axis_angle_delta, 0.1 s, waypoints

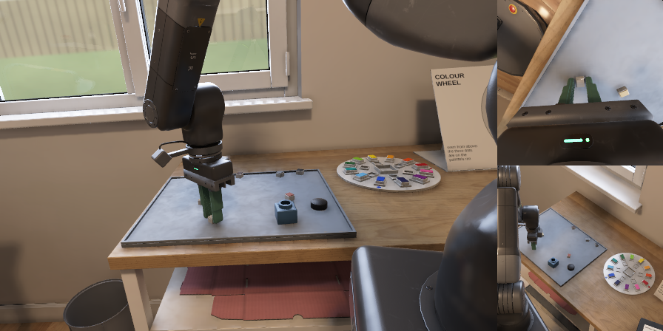R 351 389 27, 0 0 -100, 54 84 0, 22. Base. Camera -145 159 312, 91 27 -32, 26 -96 -7

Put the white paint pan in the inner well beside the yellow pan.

position: 0.0 0.0 0.0; rotation: -0.59 0.63 0.50 0.3; gripper: 1.1
base: 0.0 0.0 0.0
